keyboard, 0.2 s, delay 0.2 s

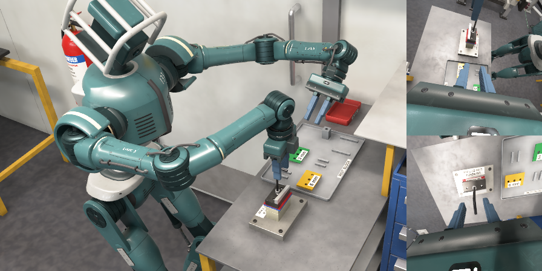R 97 923 1036, -1 100 0, 50 0 87, 40. L 212 895 1215, -51 70 -50, -76 -10 64, 24. Base. Camera 1117, -7 60 80, 99 12 0

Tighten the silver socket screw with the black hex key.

R> q25 z14
